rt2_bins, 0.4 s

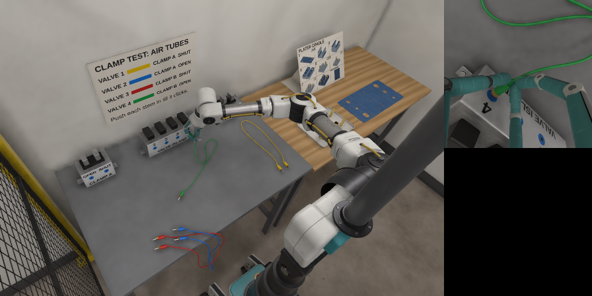R 702 -33 914, 22 8 -97, -34 94 0, 4, tips 0 -17 198, 2 1 199, -5 -1 200. Base. Camera -48 444 1955, 47 -42 -78, -59 -81 8

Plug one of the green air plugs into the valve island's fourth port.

0 134 128 129 128 128 128 237 128 127 128 130 129 129 126 129 130 128 128 128
